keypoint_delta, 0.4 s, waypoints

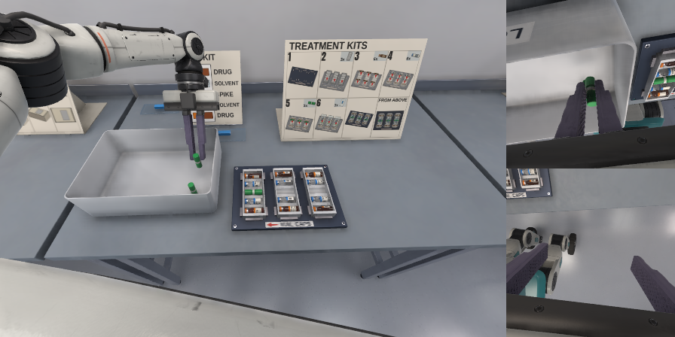R 362 165 84, 0 100 0, 98 0 -17, 128. L -152 406 362, 1 83 -56, 100 0 1, 15. Base. Head 10 52. Camera 487, 0 79 61, 100 0 0

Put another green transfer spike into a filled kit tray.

R500500500 L561408460473527545487527559 B500500500
